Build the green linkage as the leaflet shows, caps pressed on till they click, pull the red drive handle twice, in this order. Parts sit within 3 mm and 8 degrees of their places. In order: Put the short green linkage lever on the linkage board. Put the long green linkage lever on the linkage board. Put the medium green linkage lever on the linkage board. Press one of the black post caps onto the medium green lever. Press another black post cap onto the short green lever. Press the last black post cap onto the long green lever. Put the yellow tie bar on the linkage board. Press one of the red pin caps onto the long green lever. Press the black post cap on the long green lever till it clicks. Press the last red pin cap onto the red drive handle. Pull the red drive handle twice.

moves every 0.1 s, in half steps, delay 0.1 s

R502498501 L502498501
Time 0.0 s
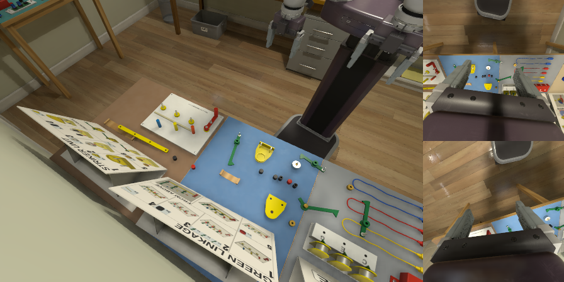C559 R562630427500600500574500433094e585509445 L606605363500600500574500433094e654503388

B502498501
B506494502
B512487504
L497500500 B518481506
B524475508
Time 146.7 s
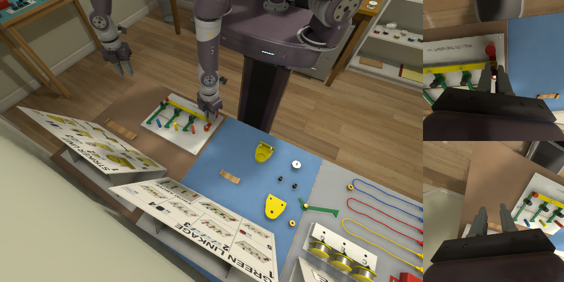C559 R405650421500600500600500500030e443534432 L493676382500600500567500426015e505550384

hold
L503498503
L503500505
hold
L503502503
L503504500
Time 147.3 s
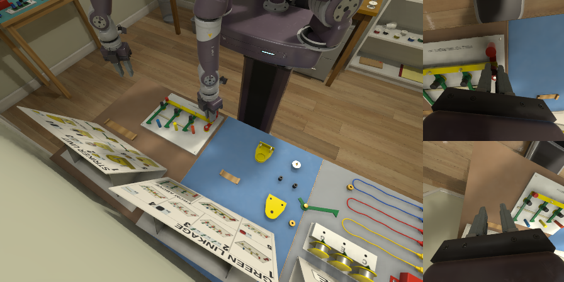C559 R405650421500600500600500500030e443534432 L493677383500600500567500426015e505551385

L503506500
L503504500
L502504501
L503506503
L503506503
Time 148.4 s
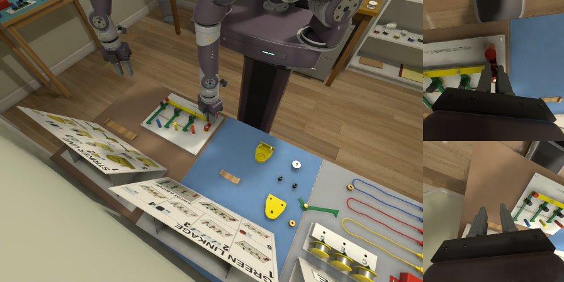C559 R405650421500600500600500500030e443534432 L493680382500600500567500426015e505553385

L503504500
L504506501
L504508501
L503510503
L505512504
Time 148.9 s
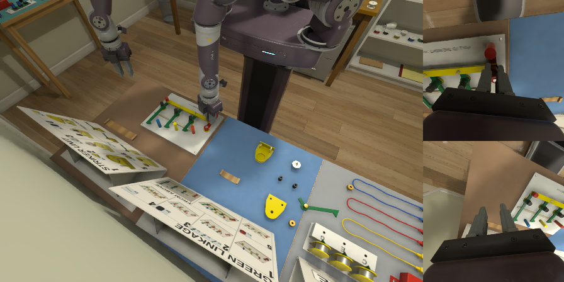C559 R405650421500600500600500500030e442534432 L493680382500600500567500426015e505554384

hold
hold
hold
L505508504
L505506504
L505502504
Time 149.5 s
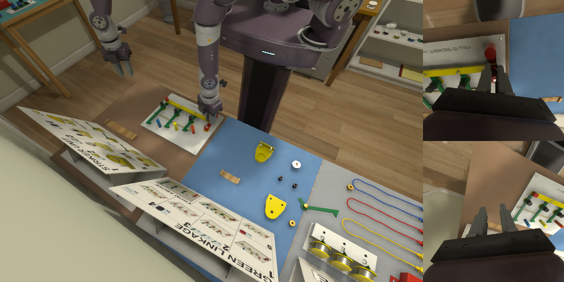C559 R405650421500600500600500500030e442535432 L493680382500600500567500426015e505554385

L505500504
L505496504
hold
L505494504
hold
hold
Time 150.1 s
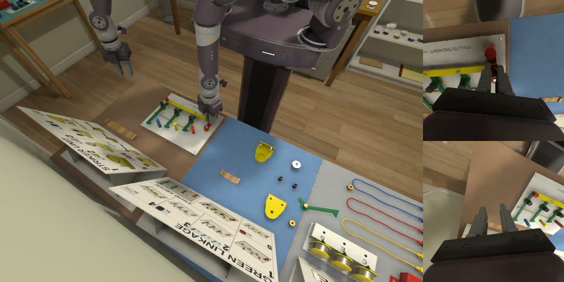C559 R405650421500600500600500500030e443534432 L493680382500600500567500426015e505553385

hold
L503496503
L503494503
L503490503
L502486501
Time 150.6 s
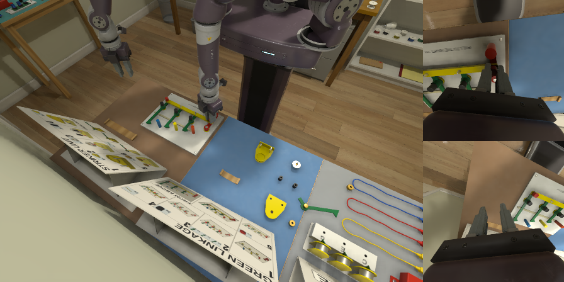C559 R405650421500600500600500500030e443534432 L493679382500600500567500426015e505553385

L502488501
L503492500
hold
hold
L502498501
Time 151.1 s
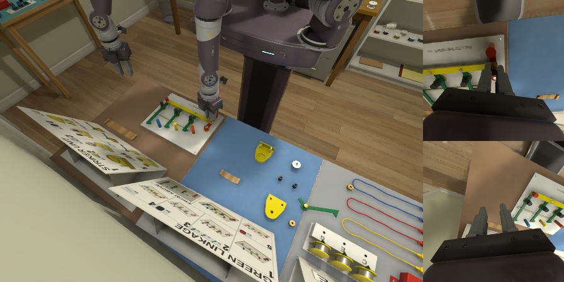C559 R405650421500600500600500500030e443534432 L493677383500600500567500426015e505551385

L502498501
hold
hold
L501500498
hold
L503502500
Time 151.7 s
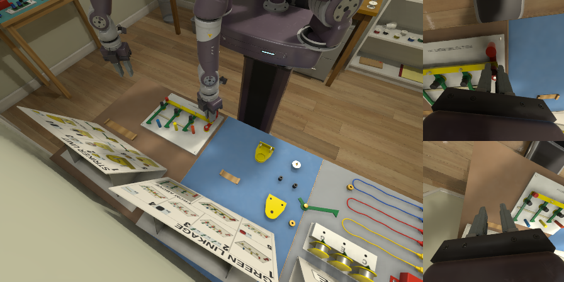C559 R405650421500600500600500500030e443534432 L493677382500600500567500426015e505551385

L504504501
L503504500
L503504500
L503504500
L502504501
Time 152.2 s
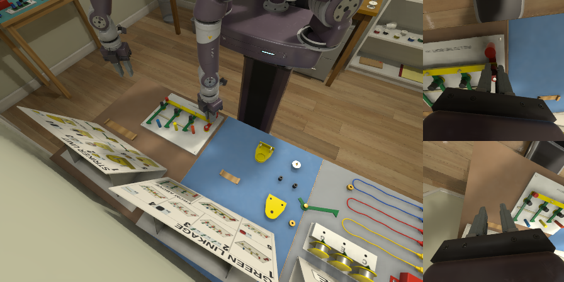C559 R405650421500600500600500500030e443534432 L493678382500600500567500426015e505552385

L502504501
L503504500
L503504500
hold
hold
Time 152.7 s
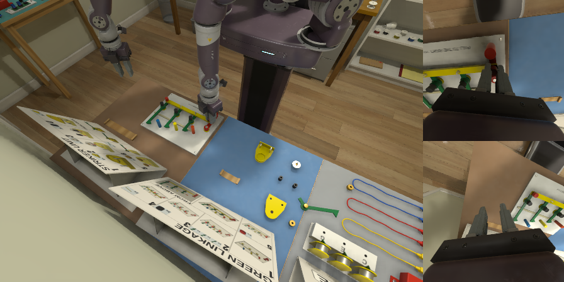C559 R405650421500600500600500500030e443534432 L493680382500600500567500426015e505553384

hold
L502500501
L502504501
L503506503
L504508501
L504510501
L504512501
L504514501
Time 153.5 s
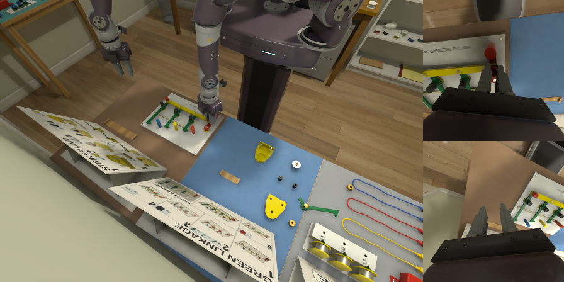C559 R405650421500600500600500500030e442534432 L493680382500600500567500426015e505554384

hold
hold
L504510501
L506506502
L506502502
